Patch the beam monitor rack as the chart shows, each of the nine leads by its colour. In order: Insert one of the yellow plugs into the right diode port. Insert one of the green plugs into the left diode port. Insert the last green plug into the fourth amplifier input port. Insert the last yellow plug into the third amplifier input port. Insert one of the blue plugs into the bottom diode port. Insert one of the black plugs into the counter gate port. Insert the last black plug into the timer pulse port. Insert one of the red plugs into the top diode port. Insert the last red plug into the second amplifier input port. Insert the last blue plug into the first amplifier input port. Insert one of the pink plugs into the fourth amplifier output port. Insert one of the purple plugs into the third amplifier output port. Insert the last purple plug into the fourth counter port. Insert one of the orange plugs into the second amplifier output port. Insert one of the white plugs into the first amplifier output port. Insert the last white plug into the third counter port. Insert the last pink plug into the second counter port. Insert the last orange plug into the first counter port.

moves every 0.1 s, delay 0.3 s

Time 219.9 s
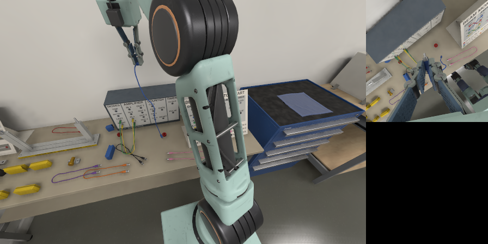C546 R455549383503598520599500484010e503511303 E486546

hold
hold
hold
hold
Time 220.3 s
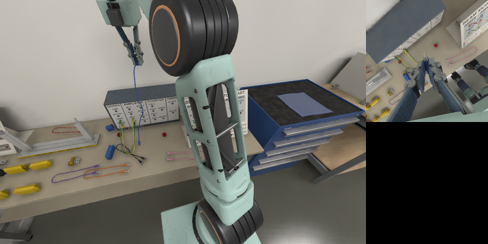C546 R455549383503598520599500484010e503511303 E486546

hold
hold
hold
hold
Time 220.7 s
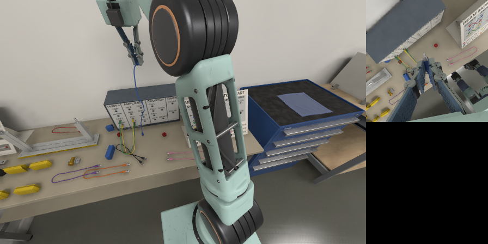C546 R455549383503598520599500484010e503511303 E486546

hold
hold
hold
hold
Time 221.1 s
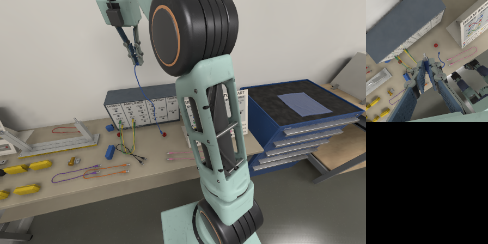C546 R455549383503598520599500484010e503511303 E486546

hold
hold
hold
hold
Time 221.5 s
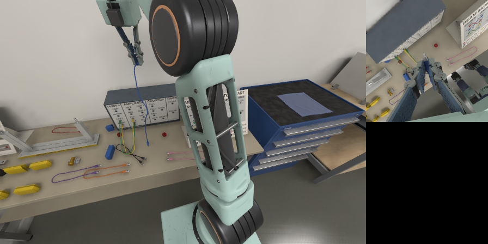C546 R455549383503598520599500484010e503511303 E486546

hold
hold
hold
hold
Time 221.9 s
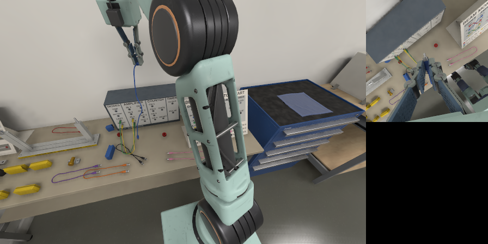C546 R455549383503598520599500484010e503511303 E486546

hold
hold
hold
hold
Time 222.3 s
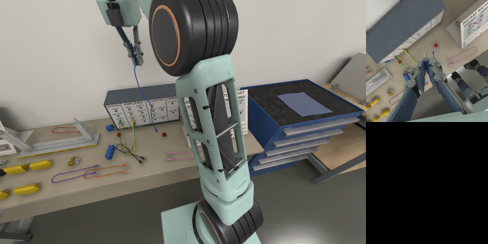C546 R455549383503598520599500484010e503511303 E486546

hold
hold
hold
hold
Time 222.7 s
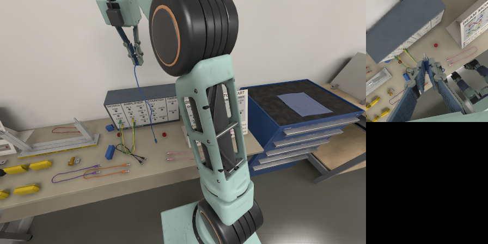C546 R455549383503598520599500484010e503511303 E486546

hold
hold
hold
hold
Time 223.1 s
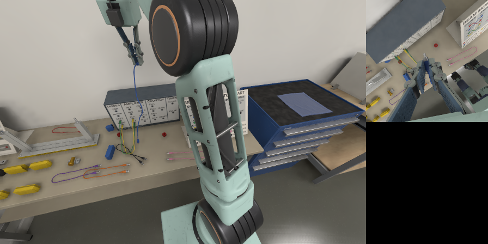C546 R455549383503598520599500484010e503511303 E486546

hold
hold
hold
hold
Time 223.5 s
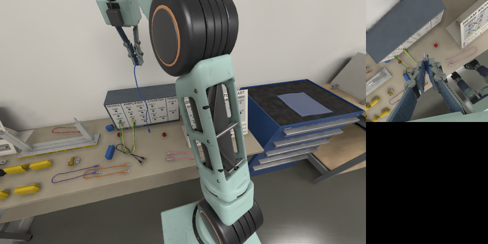C546 R455549383503598520599500484010e503511303 E486546

hold
hold
hold
hold
